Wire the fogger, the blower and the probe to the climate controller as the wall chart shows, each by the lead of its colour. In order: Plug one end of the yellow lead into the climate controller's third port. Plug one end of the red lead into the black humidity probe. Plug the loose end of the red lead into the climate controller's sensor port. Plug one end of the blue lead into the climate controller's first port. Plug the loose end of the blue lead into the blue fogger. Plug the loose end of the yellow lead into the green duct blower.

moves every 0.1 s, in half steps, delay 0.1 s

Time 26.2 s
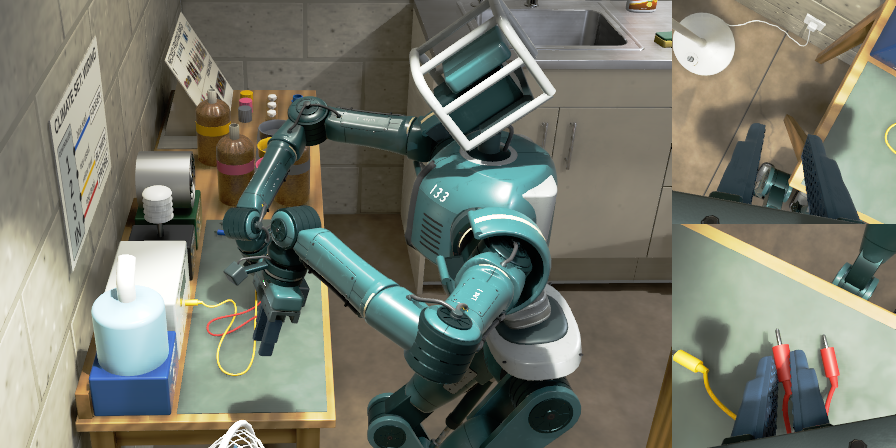C530 R476774661536585538574499432012e489700703 L475730543475596491470501595030e539689494

R475428531500440500500
R469460537500432500500
R467484537502432500500
R465500539502432500500e510482520
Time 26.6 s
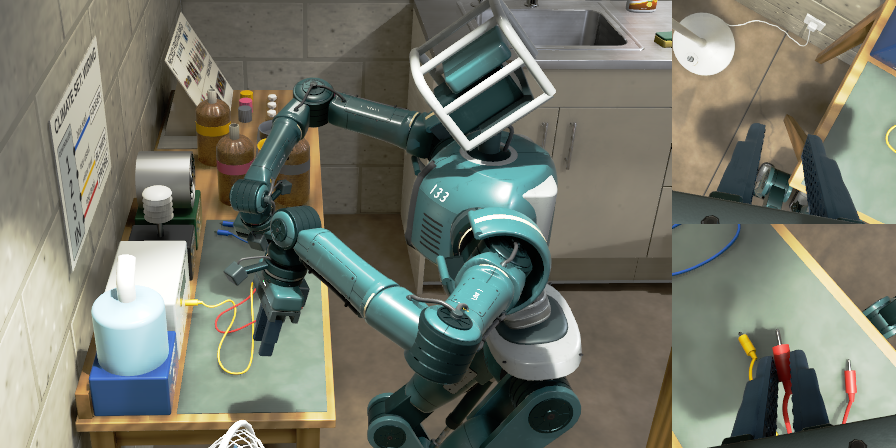C530 R470764668515585550596499472012e491693707 L475730543475596491470501595030e539689494

R465502537500432500500e513484524
R467504535500432500500e517486534
R467504533500432500500
R467504533500432500500
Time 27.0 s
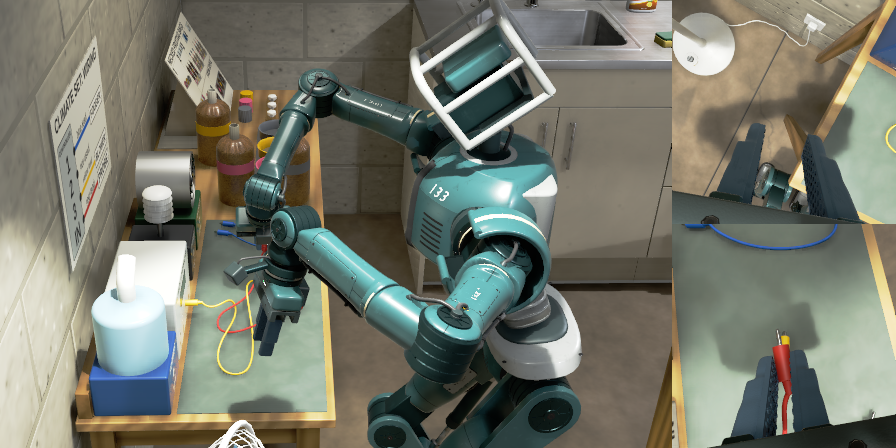C530 R462765674490585552598499520012e494690713 L475730543475596491470501595030e539688494

R465502531500432500500
R467502531500432500500
R469504529500432500500
R469504529500432500500
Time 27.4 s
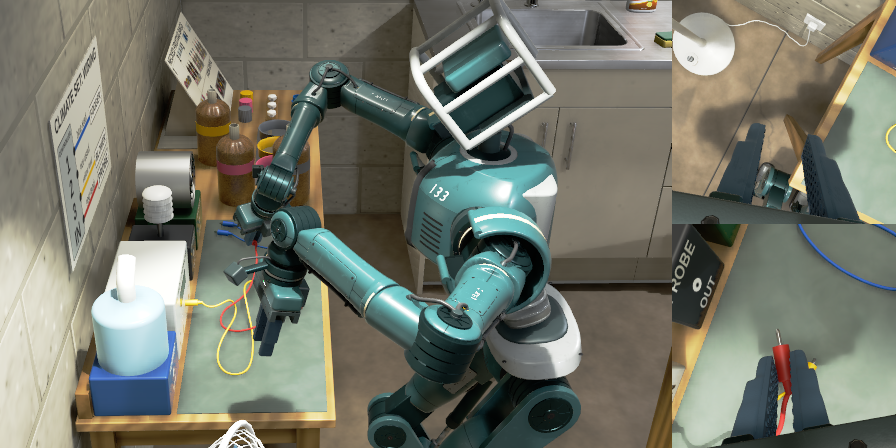C530 R455766679467585541577499564012e501690724 L475730543475596491470501595030e539688494

R467504529500432500500
R469504527500432500500e553502559
R467508523500432502500e551504551
R459518521500432500500
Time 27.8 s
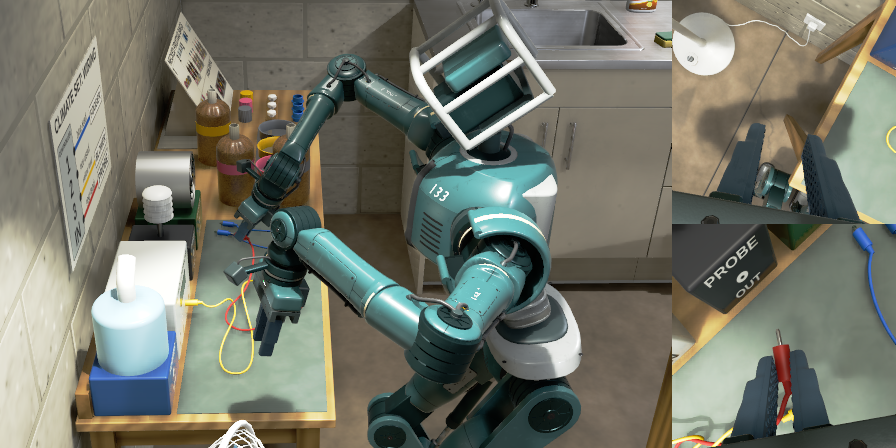C530 R449767684451585520537500593012e511691736 L475730543475596491470501595030e539689494

R451532521500434500500e533528533
R444550515500448500500e510540516
R442562509500464500500
R452558501500478500500
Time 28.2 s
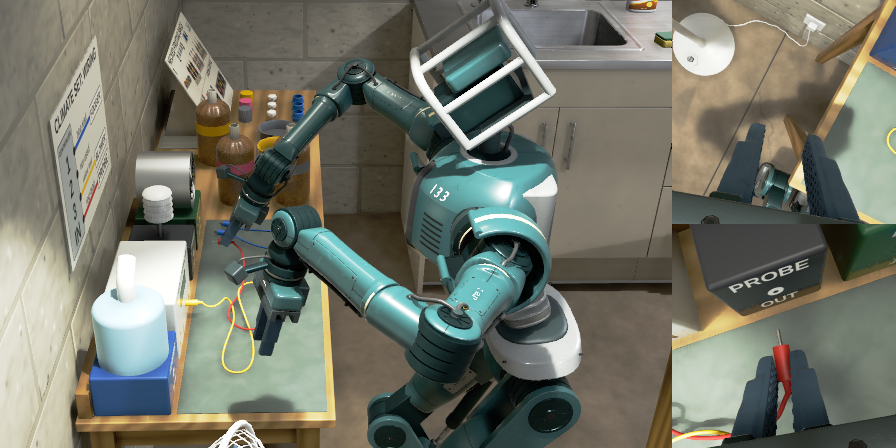C530 R438776687448585501500500600012e514697739 L475730543475596491470502595030e539689494

R468542499500488500500
R486522498
hold
R500502500
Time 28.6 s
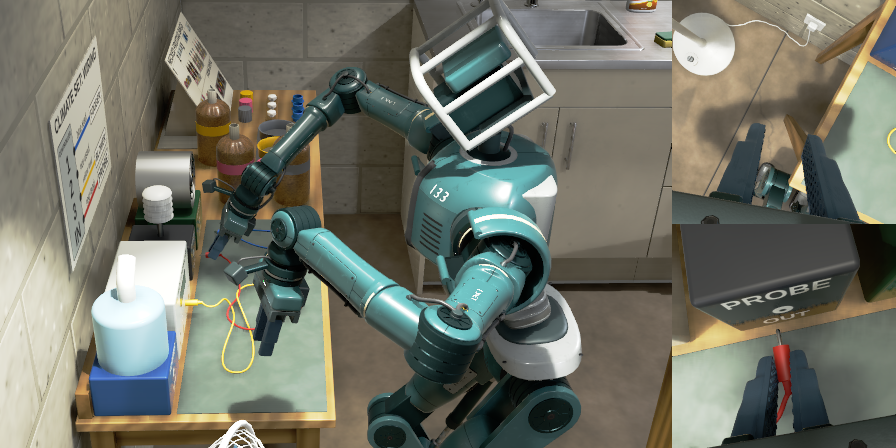C530 R434782687448585498495499600012e511699737 L475730543475596491470501595030e539689494

hold
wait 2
R498498502
R496496504
R492494508
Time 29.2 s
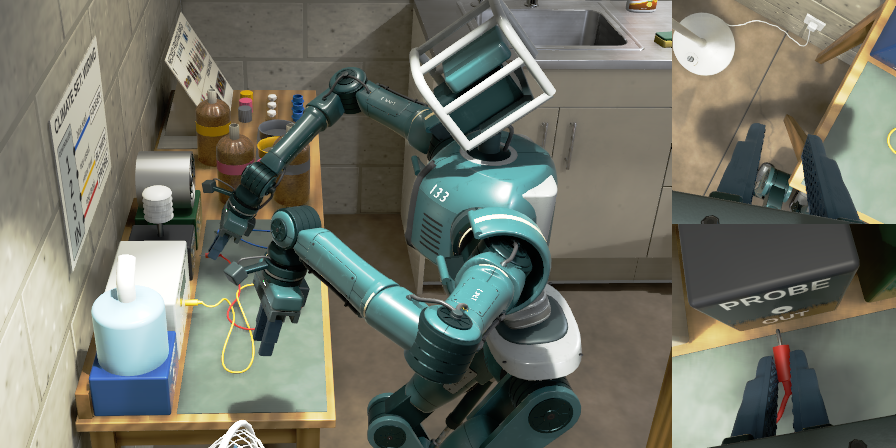C530 R434782687448585498495500600012e511699737 L475730543475596491470502595030e539689494

R492494508500500502500
R490496508
R490500504
R488502500
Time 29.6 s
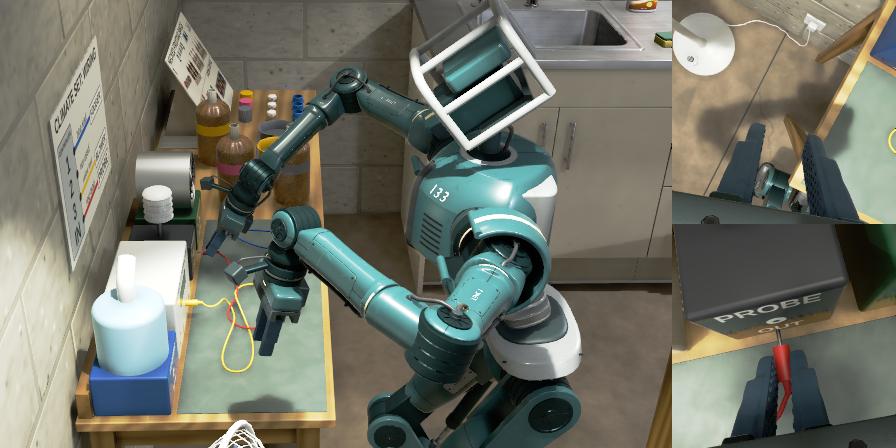C530 R432781689447585498495500600012e511699737 L475730543475596491470502595030e539689494

R490502498
R488500500
R488500500
R484500500
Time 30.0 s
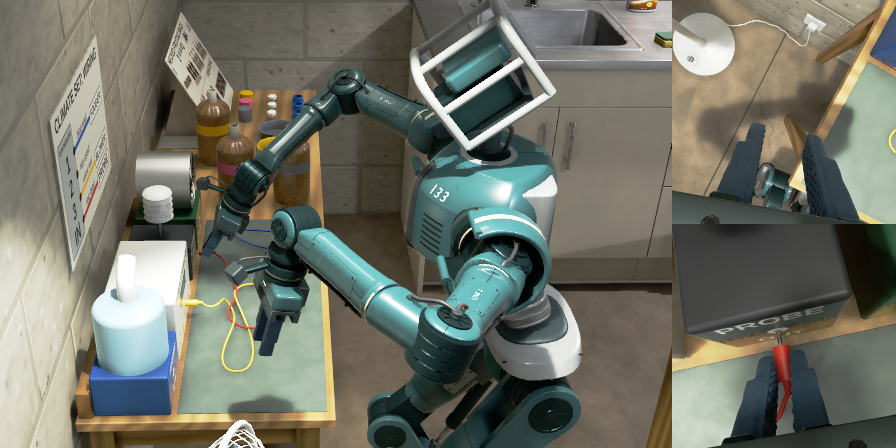C530 R430781688447585498495500600012e510699736 L475730543475596491470501595030e539689494

R484502500
R484502500
R482502500
R480502500
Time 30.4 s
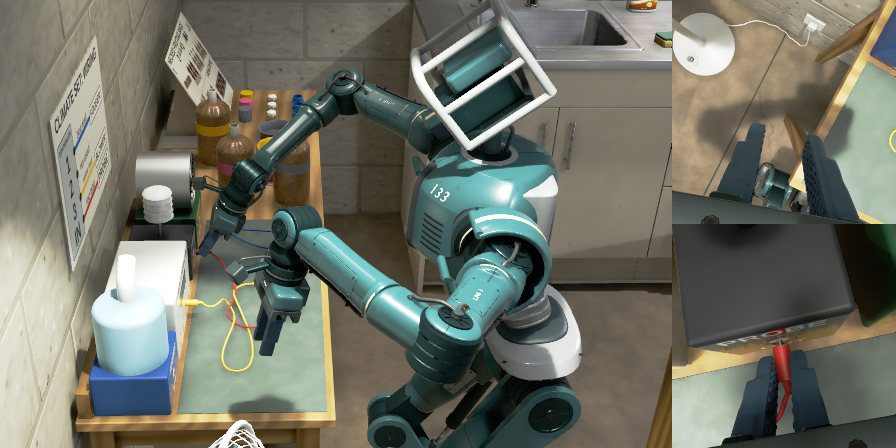C530 R428781688448585498495500600012e508700734 L475730543475596491470501595030e539689494

R478500501
R482500500
R498500500500500502500
hold
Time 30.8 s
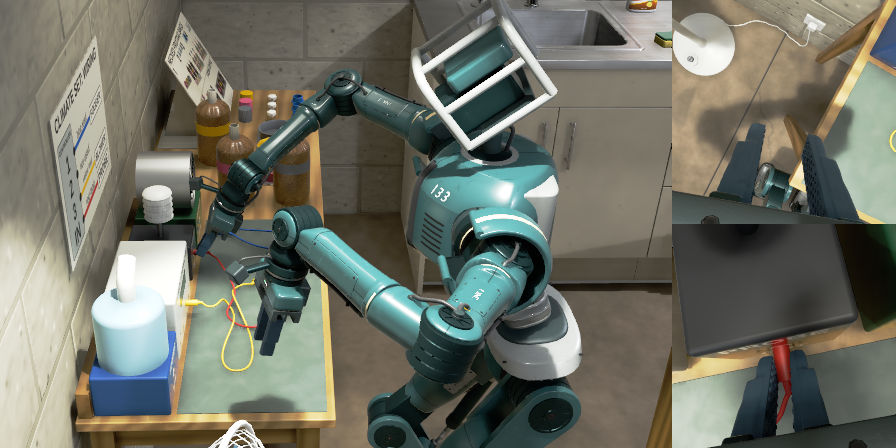C530 R427781688448586498495499600012e508700734 L475730543475596491470501595030e539689494

hold
R498500500
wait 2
R500500500
R502500500
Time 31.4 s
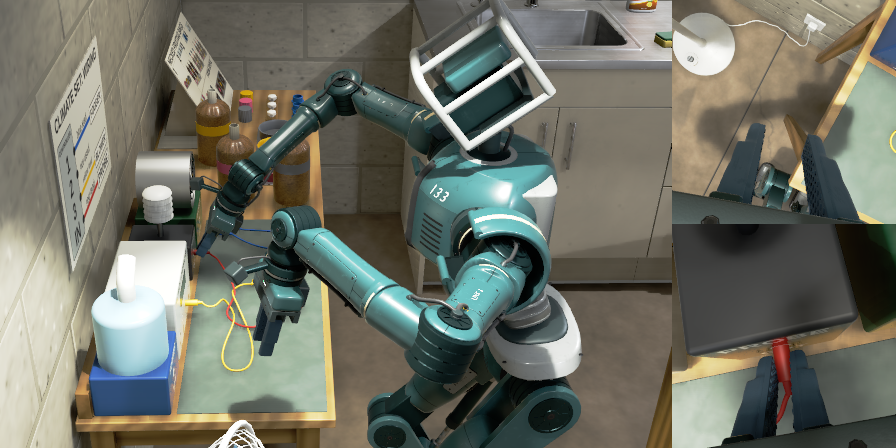C530 R427781688448585498495499600012e508700734 L475730543475596491470501595030e539689494

hold
hold
R500500500500500500519
R498500500
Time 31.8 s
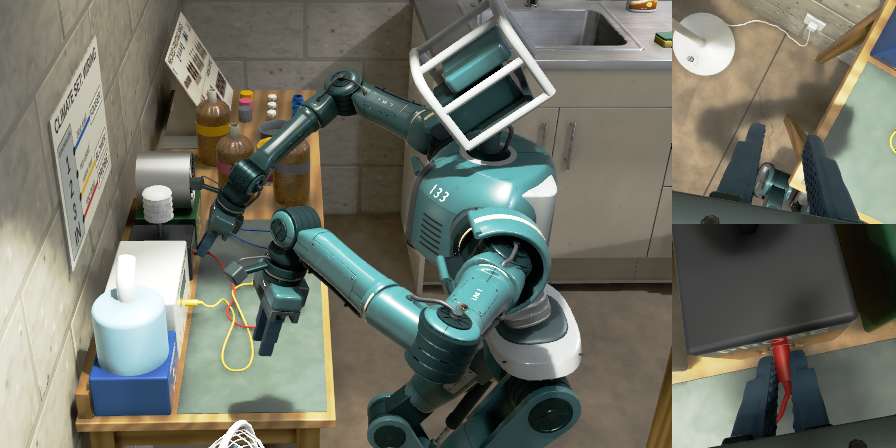C530 R427781688447585498495500600015e508700734 L475730543475596491470501595030e539689494

R498496500
R500492500
R510474500500504500500
R522458499500508500500
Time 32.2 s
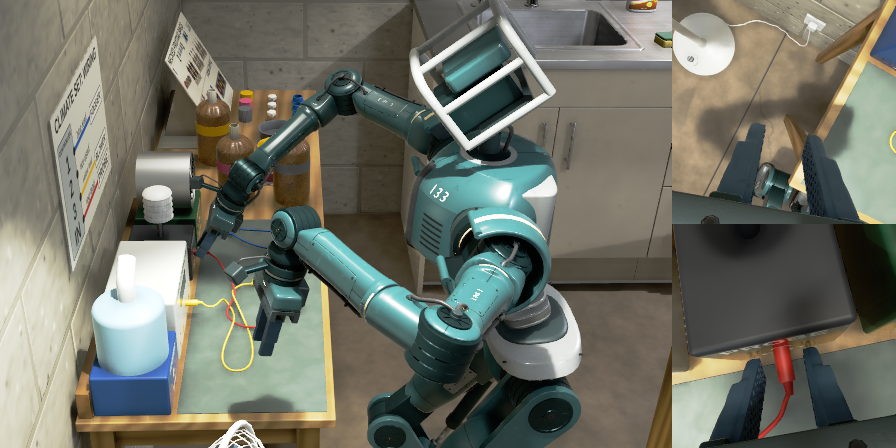C530 R428779688448585498496499600031e509699735 L475730543475596491470502595030e539689494

R538440491500522500500
R552436481500538500500
R559452467500552500500
R561476458500562500500
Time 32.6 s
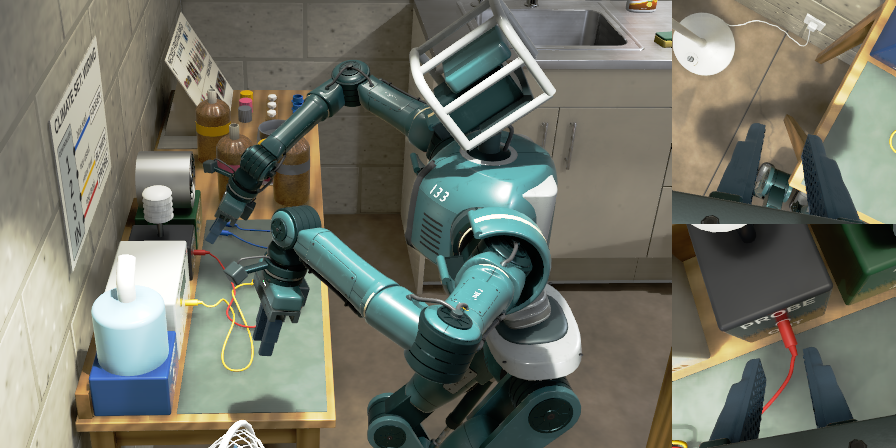C530 R437767685448585511520500598031e511694736 L475730543475596491470502595030e539689494

R559494453500566500500e453484449
R557500451500566500500
R557504453500566500500
R559506453500566498500
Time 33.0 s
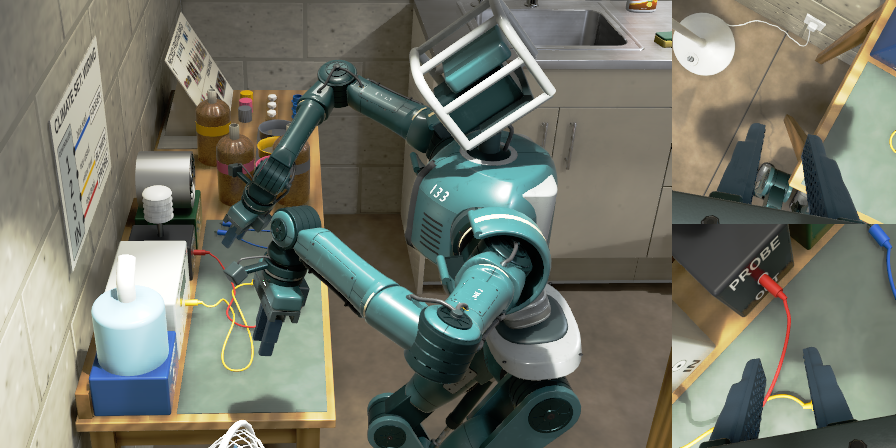C530 R449767676459585533562500578031e501692725 L475730543475596491470502595030e539689494

R559506451500566498500
R561506448500566500500
R561504448500566500500
R561502448500566500500
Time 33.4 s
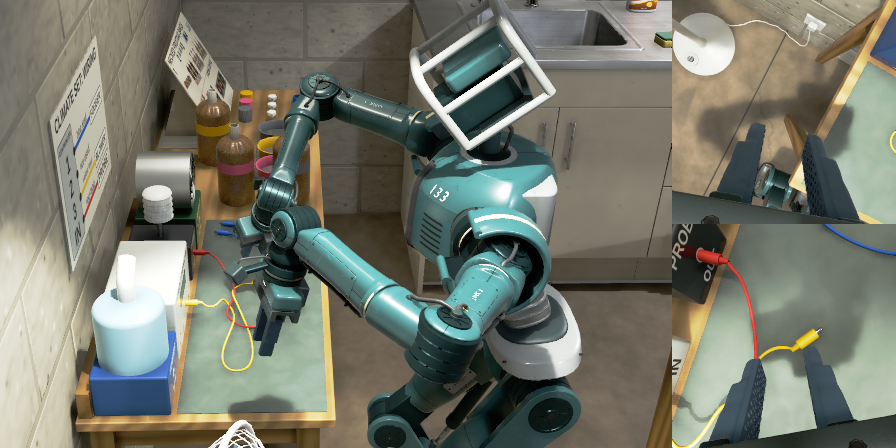C530 R461768666479585548591500541031e492695710 L475730543475596491470502595030e539689494

R561504446500566500500e474498431
R561506446500566500500e480488436
R559510447500566500500e485500446
R555520449500564500500
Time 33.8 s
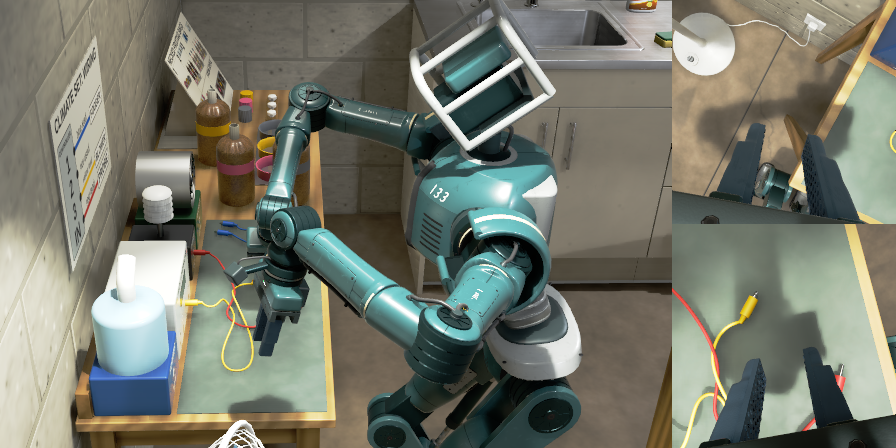C530 R474769656503585553600500495031e488695697 L475730543475596491470502595030e539689494

R545536459500556500500
R533550471498546500500
R520552486498528500500
R506544496500514500500
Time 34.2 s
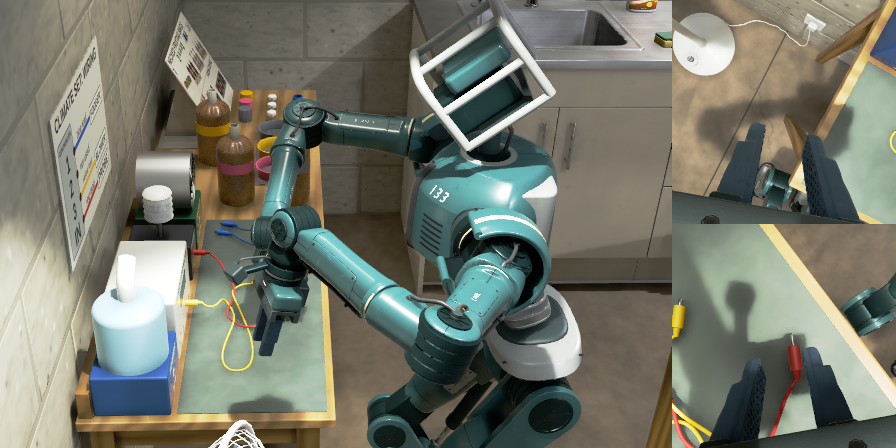C530 R482778650520585549593500463031e486702692 L475730543475596491470502595030e539689494

R500526500
hold
R500502500498500500500
hold
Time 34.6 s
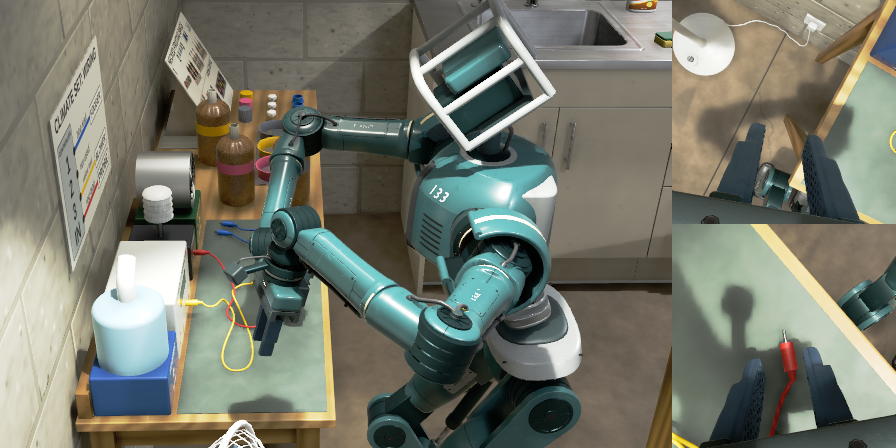C530 R482781650521585548592500461031e486704692 L475730543475596491470501595030e539689494

R500502500500500500495
R502510502
R502520502500502500500
R502530504
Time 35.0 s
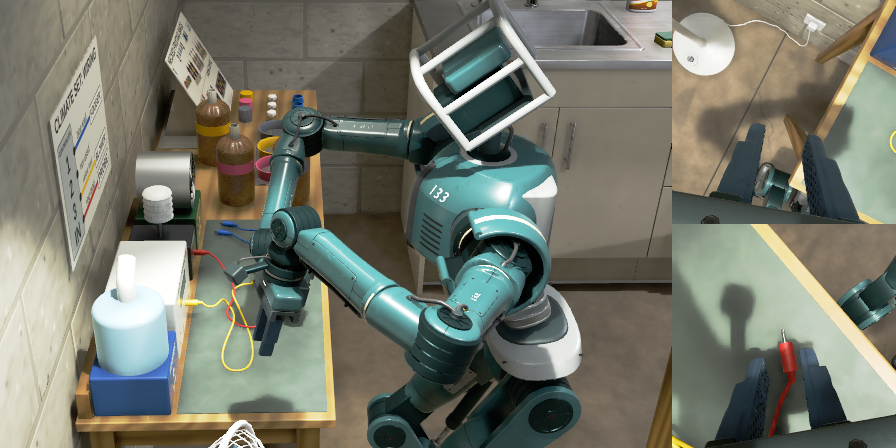C530 R482783650521585548592500460026e486706692 L475730543475596491470501595030e539689494

R502536504500502500500
R502532504
R502524502500502500500
hold
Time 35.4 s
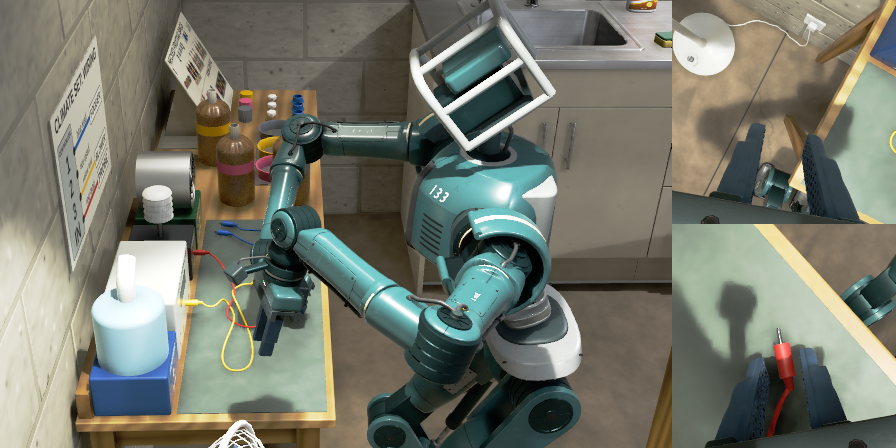C530 R482789651522585548591500459026e486709692 L475730543475596491470501595030e539689494

R500504500
hold
R500500500500500500475
hold
hold
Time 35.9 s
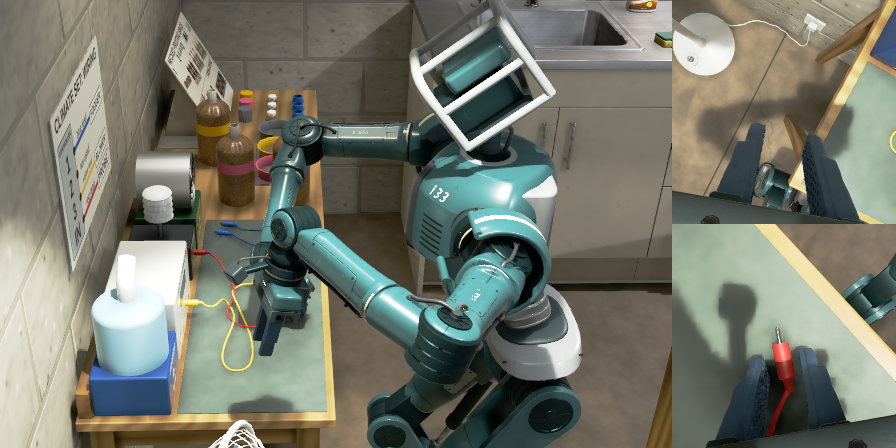C530 R482790651522585548591500459016e486710692 L475730543475596491470501595030e539689494

hold
hold
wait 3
R496476502500496500500
R494450506500492500500
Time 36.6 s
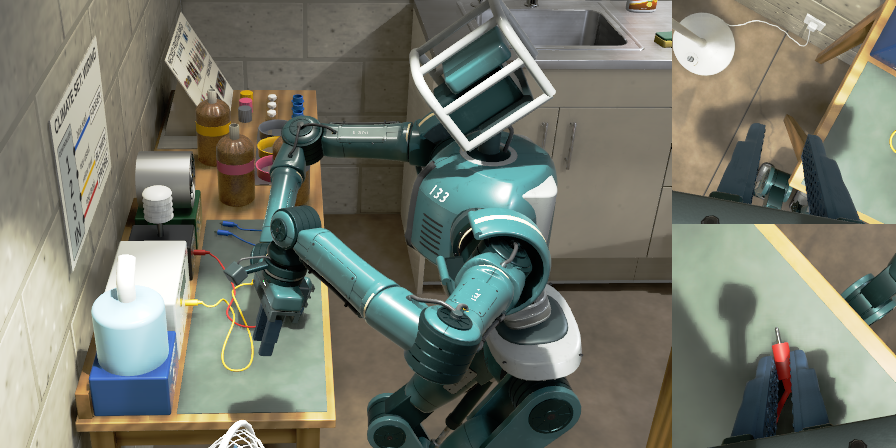C530 R483790651522585548591499459012e486709692 L475730543475596491470502595030e539689494

R488422508498486500500
R484408510500478500500
R472410513500460500500e506434510
R464426513502444500500e508424498
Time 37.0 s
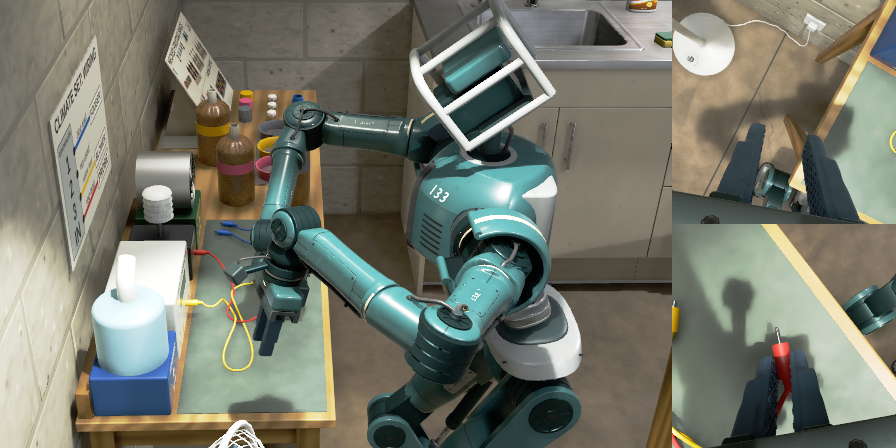C530 R479773653515585550596500471012e487697695 L475730543475596491470502595030e539689494

R462456513502438500500e508440498
R462478509500436500500e508462506
R462496509500436500500
R462502507500436500500
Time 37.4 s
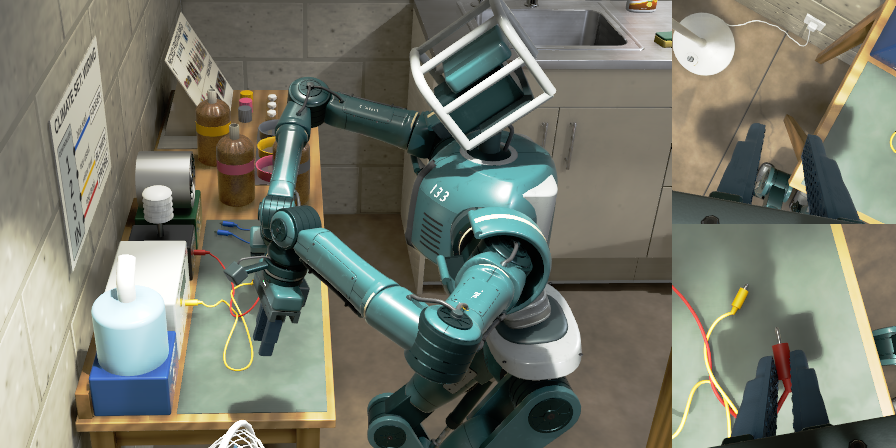C530 R470765654489585551598500522012e489688696 L475730543475596491470502595030e539689494

R462504505500436500500
R462502503500436500500
R464502505500436500500e511504538
R466504505500436500500e513506544
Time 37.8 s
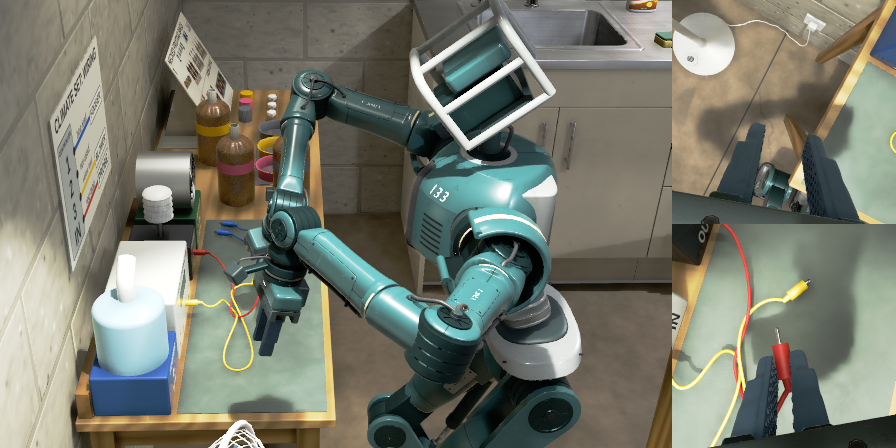C530 R463766654470585543581499558012e491687702 L475730543475596491470501595030e539689494

R466504503500436500500e517500546
R466504503500436500500e521492547
R464506501500434500500
R458514499500434500500
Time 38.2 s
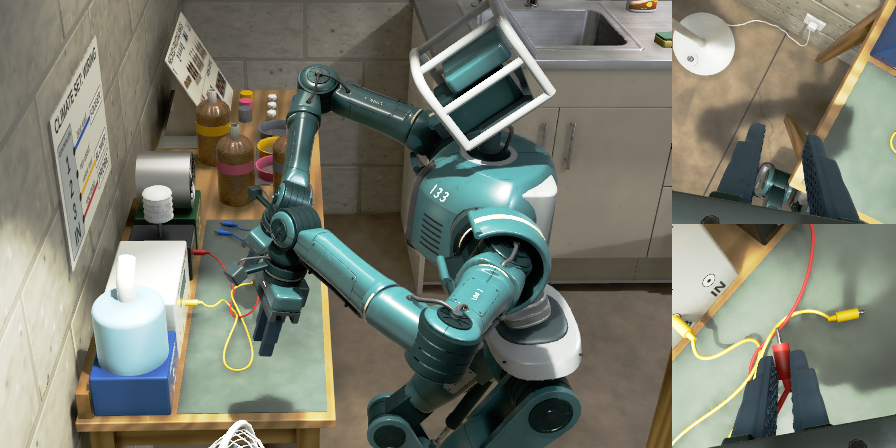C530 R456767654454585525546499589012e494687712 L475730543475596491470501595030e539689494

R446528499500436500500
R436542500498442500500
R430552500498456500500
R432554498500474502500
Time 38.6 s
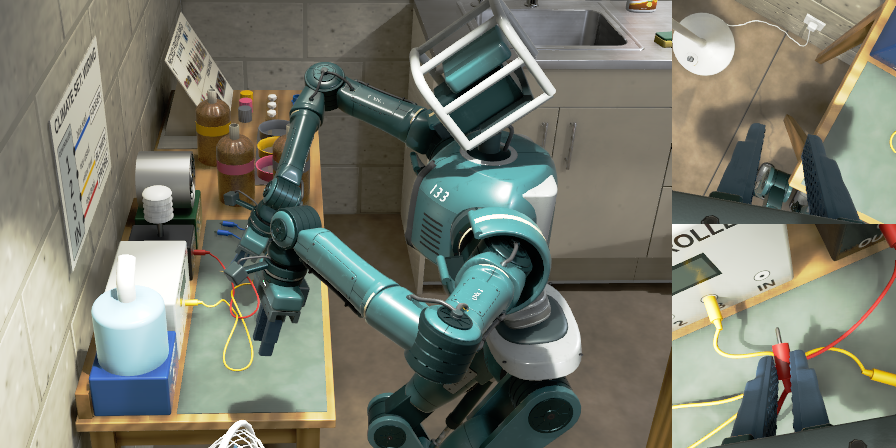C530 R445773654448585503505500600012e497692718 L475730543475596491470501595030e539689494

R448546495500488502500
R466534497500494500500
R484518498
hold
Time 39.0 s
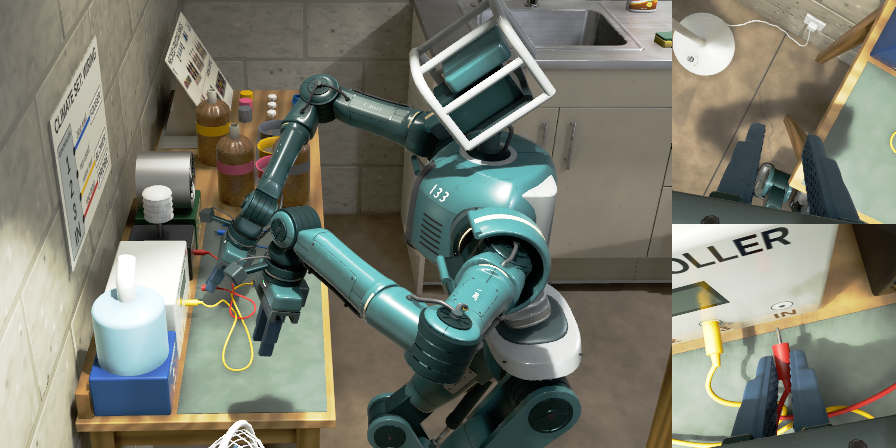C530 R435782653448585498495500600012e494697715 L475730543475596491470502595030e539689494

R500500500
hold
hold
R498498504500500502500
R496496506
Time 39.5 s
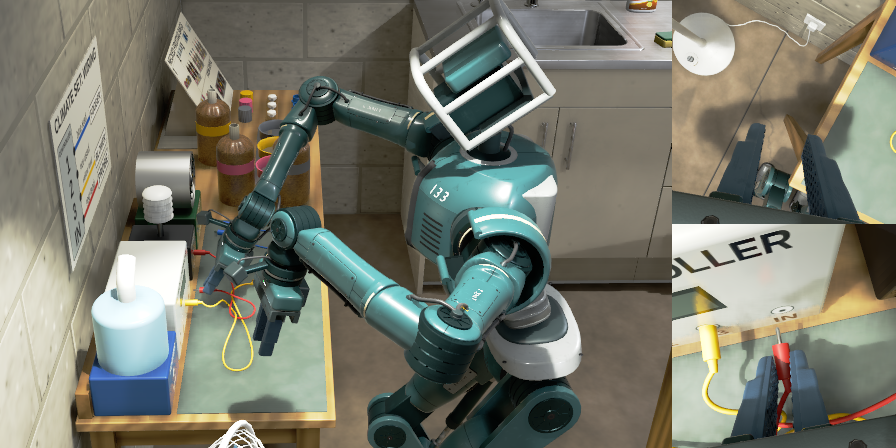C530 R435782653447585498495500600012e494697715 L475730543475596491470502595030e539689494

R494494508500500502500
R494494508500500502500
R492496506
R490500502
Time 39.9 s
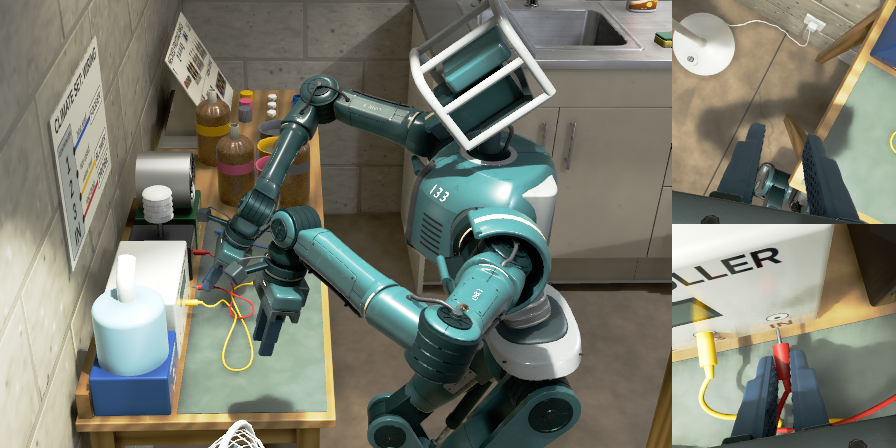C530 R434781655446584498495500600012e495696716 L475730543475596491470501595030e539689494

R488500500
R488500498
R488500498
R486500498
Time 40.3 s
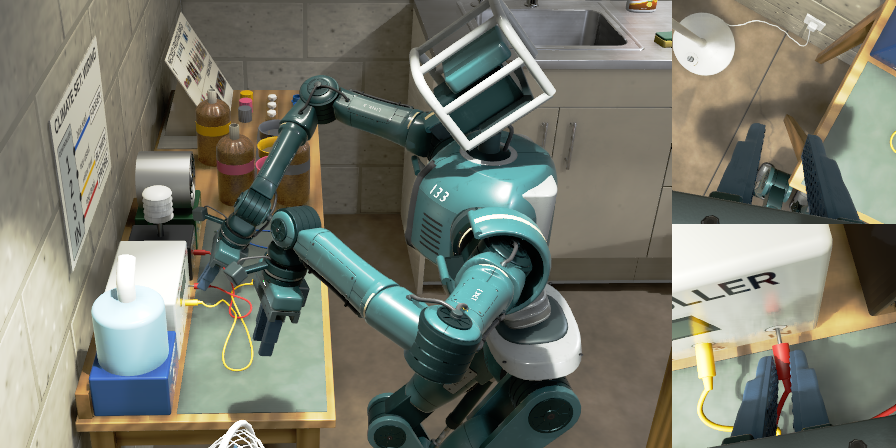C530 R432781655446584498495500600012e494697715 L475730543475596491470502595030e539689494

R486498500
R486498498
R484498498
R480498498
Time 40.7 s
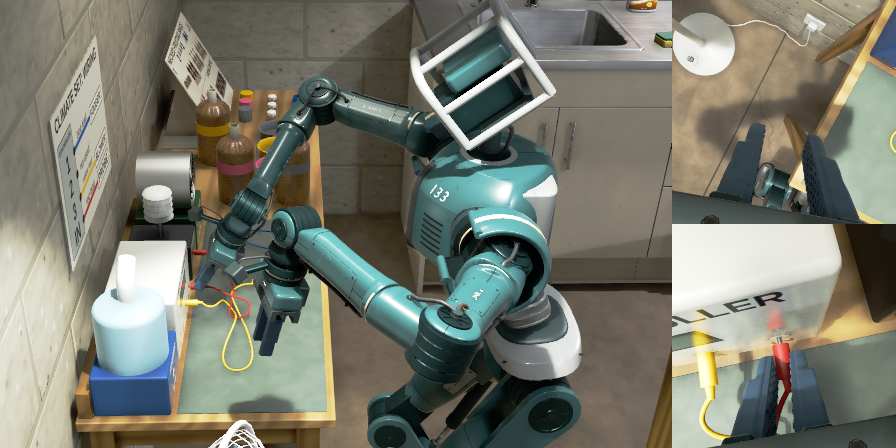C530 R430781655447585498495499600012e494697714 L475730543475596491470501595030e539689494

R478498499
R478498499
R500500500500500500500
R498500500500500502500
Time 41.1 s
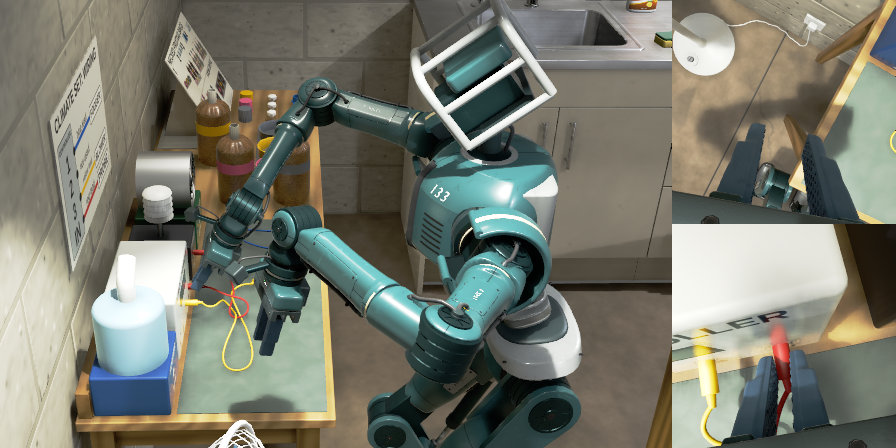C530 R429781654448585498495499600012e494697714 L475730543475596491470501595030e539689494

hold
hold
hold
hold
R500498500498500504500
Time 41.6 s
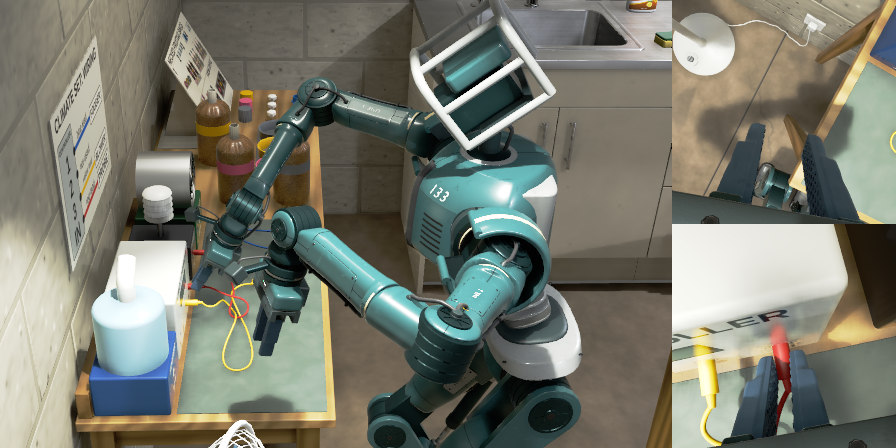C530 R429781654447585498495499600012e494697714 L475730543475596491470501595030e539689494

R502500500
hold
hold
R502500498500500500519
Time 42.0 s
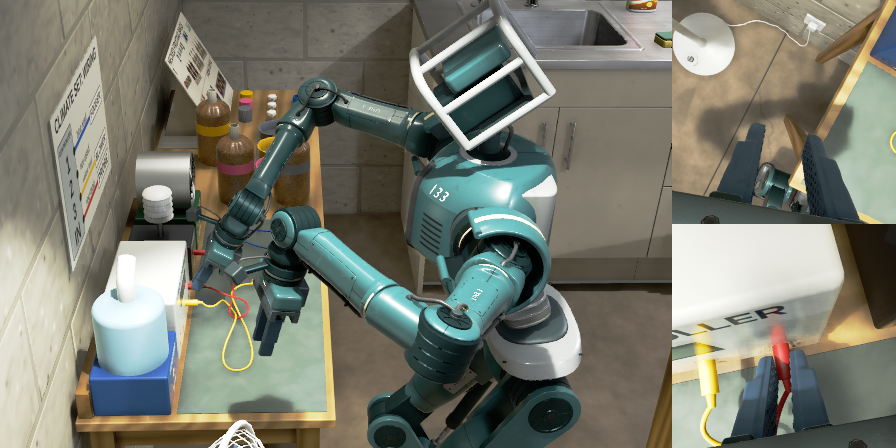C530 R429781654446584498495500600012e494697714 L475730543475596491470502595030e539689494

R500498498
R500496500
R500490500
R510474502
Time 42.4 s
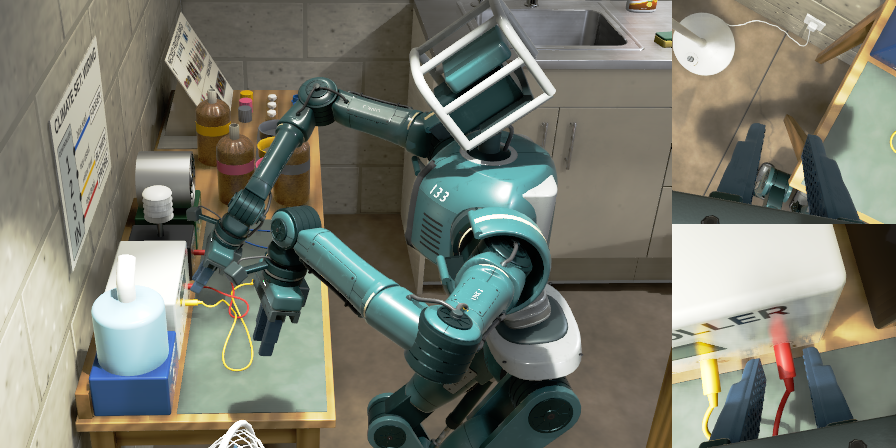C530 R429780654446584498495500600031e494697714 L475730543475596491470502595030e539689494

R518454506500502500500
R527438531500504500500
R531436559500508498500
R526456593502512498500
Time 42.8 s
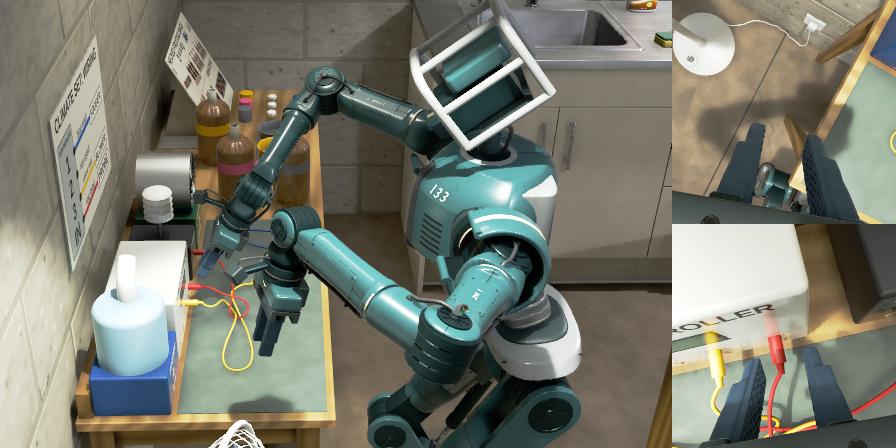C530 R434769660446584499498500600031e500691722 L475730543475596491470501595030e539689494

R517484618500514498500
R511504632500514498500
R511508636500514500500
R511510638502516500500
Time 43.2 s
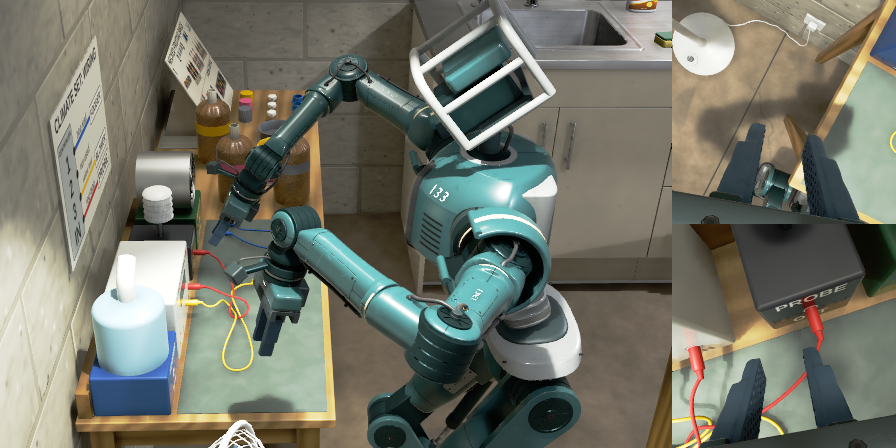C530 R437767686447584504508500600031e514692738 L475730543475596491470501595030e539689494

R511510638500516498500
R511514636500516498500
R511522628500514500500
R509542604502512500500e543536525
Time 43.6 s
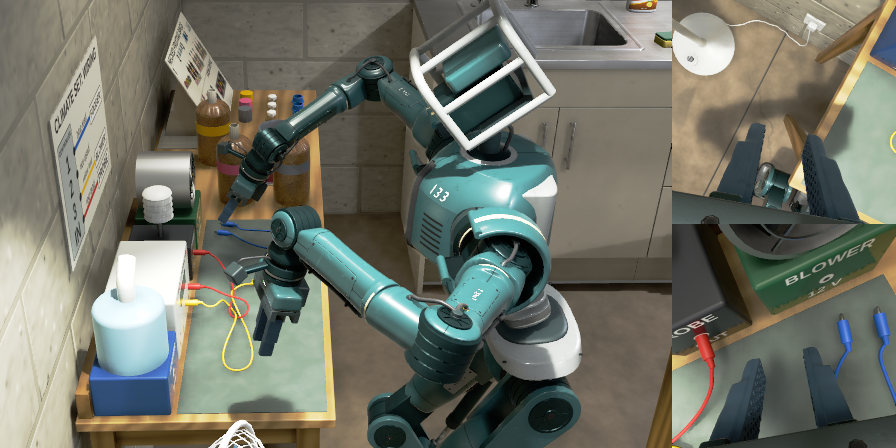C530 R439770714448585510519500598031e529697748 L475730543475596491470501595030e539689494

R506558574502510498500
R503560538500506498500
R500546514
R500526500
